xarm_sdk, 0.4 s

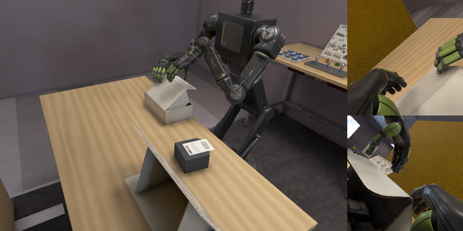R 449 -155 133, 46 53 -71, 45 55 70, 52, tips 15 14 124, 21 81 125, 4 80 125, -12 81 122, -28 83 110. L 421 -21 207, 8 -9 -99, -97 20 -10, 78, tips 14 0 124, 21 -93 125, 4 -93 125, -12 -93 122, -28 -94 107. Base. Camera 1049 1003 729, -43 -73 -53, -87 50 3
right.set_servo_cartesian([448.9, -154.6, 133.5, 135.4, 0.8, 140.3])
right.set_gripper_position(460)
right.move_thumb(15.4, 13.7, 124.2)
right.move_index(21.0, 81.2, 125.4)
right.move_middle(4.4, 80.0, 125.1)
right.move_ring(-12.2, 81.1, 121.7)
right.move_little(-27.8, 83.1, 109.7)
left.set_servo_cartesian([421.3, -21.4, 206.7, -174.3, -4.2, -102.0])
left.set_gripper_position(688)
left.move_thumb(14.4, -0.3, 124.5)
left.move_index(21.2, -93.0, 125.3)
left.move_middle(4.2, -93.0, 125.5)
left.move_ring(-12.3, -93.4, 121.8)
left.move_little(-27.7, -94.3, 107.0)
base.move(0.0, 0.0, 0.0)

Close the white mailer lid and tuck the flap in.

right.set_servo_cartesian([448.8, -154.5, 133.2, 135.4, 0.9, 140.3])
right.set_gripper_position(459)
right.move_thumb(15.9, 13.5, 124.2)
right.move_index(21.5, 78.2, 125.4)
right.move_ring(-12.2, 81.2, 121.7)
right.move_little(-27.8, 83.2, 109.6)
left.set_servo_cartesian([414.9, -76.7, 186.0, -185.4, 0.1, -90.5])
left.set_gripper_position(689)
left.move_thumb(14.7, -0.5, 124.5)
left.move_index(21.1, -93.1, 125.0)
left.move_middle(4.2, -92.6, 125.6)
left.move_ring(-12.3, -93.5, 121.7)
left.move_little(-27.6, -95.1, 107.1)
base.move(0.0, -0.1, 0.0)
